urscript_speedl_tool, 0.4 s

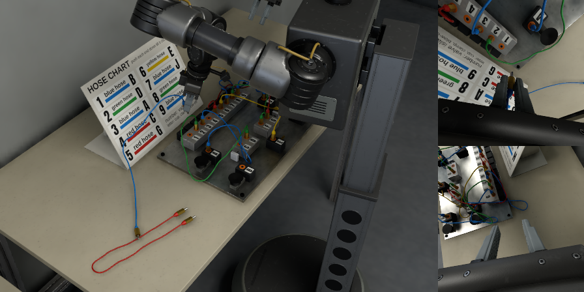R 150 988 1795, -38 82 -44, -75 0 66, 40. L -84 1034 1338, -25 97 3, -13 0 -99, 13. Base. Camera 1232, 1 67 74, 100 -1 0

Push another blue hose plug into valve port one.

speedl(in_tool([-0.001, 0.000, 0.000, 0.00, 0.00, 0.00]), a=5) # right
rq_move(161) # right
speedl(in_tool([0.042, -0.072, 0.108, 0.17, -0.53, 0.39]), a=5) # left
rq_move(239) # left
set_base([0.000, 0.000, 0.000])
